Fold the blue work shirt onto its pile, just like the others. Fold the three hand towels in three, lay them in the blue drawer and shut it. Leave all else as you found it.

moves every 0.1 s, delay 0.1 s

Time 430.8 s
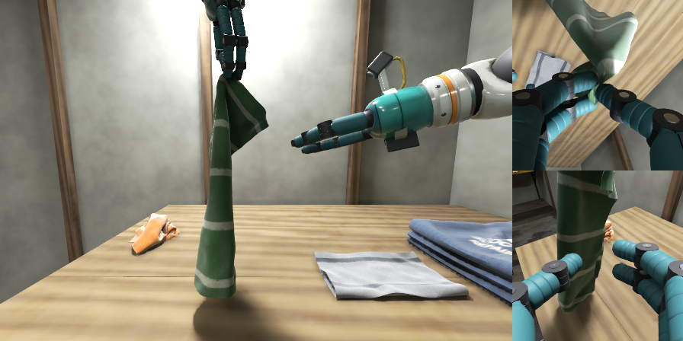C506 R520495321418526551553500585026t500478646i512521647m488521647e626462247 L488462336510596527454480586000t500507643i512492645m488493645e430439277 E500506

R495498496 L500511501499495498500
L500505500499497499500
hold
R500500500
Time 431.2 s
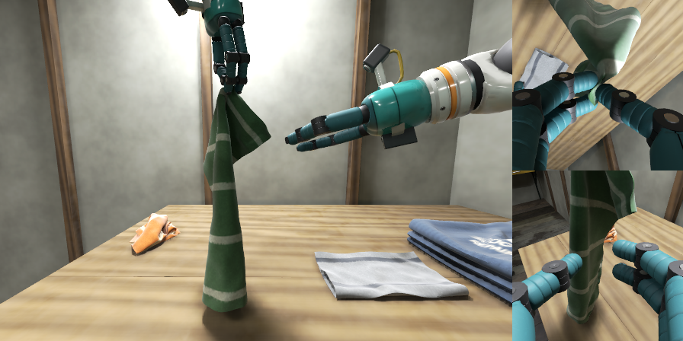C506 R518494319418526551553500585026t500478646i512521647m488521647e626463248 L487468337510596526446483583000t500507643i512492645m488493645e429442278 E500506

hold
hold
hold
hold
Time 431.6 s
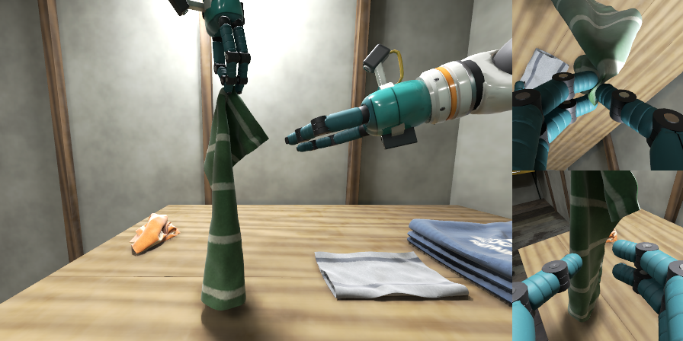C506 R518494319418526551553500585026t500478646i512521647m488521647e626464248 L488468337510596526446484583000t500507643i512492645m488493645e429441278 E500506

hold
hold
hold
hold
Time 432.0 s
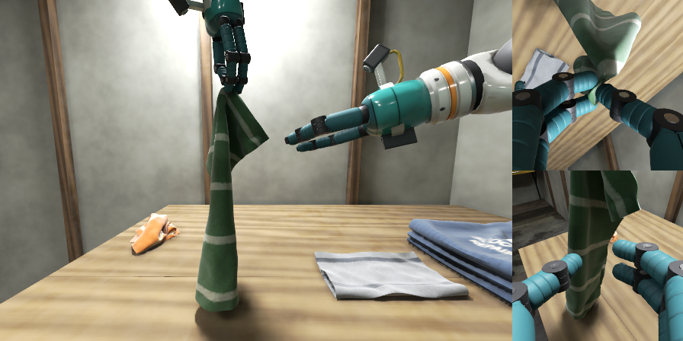C506 R518494319418526551553500585026t500478646i512521647m488521647e626464248 L488468336510596526446484583000t500507643i512492645m488493645e429441278 E500506

hold
hold
hold
R502495504500498499500
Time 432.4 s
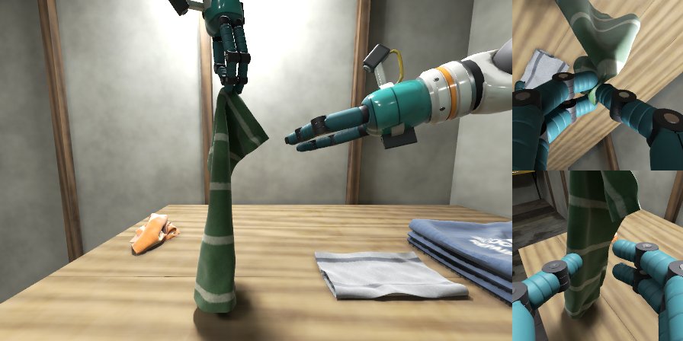C506 R518494319418526551553500585026t500478646i512521647m488521647e626464248 L488468336510596526446484583000t500507643i512492645m488493645e429441278 E500506

R504489508500496497500
R505485510501495496500
R505485510500494496500
R506485512500493496500
